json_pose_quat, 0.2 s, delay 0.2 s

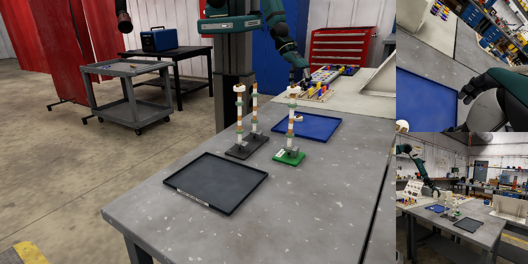R 322 569 180, 1 0 -100, 43 90 0, 54, tips 15 12 125, 21 81 126, 5 81 126. Base. Camera 1386 901 473, -69 -59 -42, -62 78 -8
{"arm": {"position": [0.322, 0.569, 0.180], "rotation": [0.003, 0.222, 0.975, 0.000], "gripper": 0.054, "thumb": [0.015, 0.012, 0.125], "index": [0.021, 0.081, 0.126], "middle": [0.005, 0.081, 0.126]}, "base": [0.000, 0.000, 0.000]}

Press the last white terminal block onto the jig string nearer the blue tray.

{"arm": {"position": [0.274, 0.565, 0.114], "rotation": [0.002, 0.193, 0.981, 0.000], "thumb": [0.015, 0.011, 0.125], "index": [0.021, 0.082, 0.126], "middle": [0.005, 0.082, 0.126]}}
